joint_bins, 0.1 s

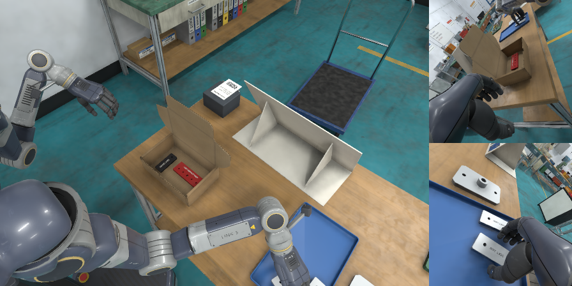R joints 19 27 13 74 -43 -88 71, 423 -517 873, -1 -2 -100, -27 -96 2, 54, tips 15 13 124, 21 81 125, 4 82 125, -12 83 121, -27 84 109. L joints 83 24 -52 115 73 -108 -60, 359 254 1016, 14 -12 -98, -43 89 -17, 60, tips 15 -9 125, 21 -84 125, 4 -84 126, -12 -85 122, -27 -87 109. Torso joints 660. Base. Camera 150 -492 1708, 44 43 -79, 69 -72 0

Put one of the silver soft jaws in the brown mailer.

128 128 128 127 128 129 129 144 128 128 128 128 128 128 128 128 128 128 128 128 128 128 128 128 128 128 128 128 128 128 159 128 128 128 128 128 128 128 128 128 128 128 128 128 128 128 128 128 128 128
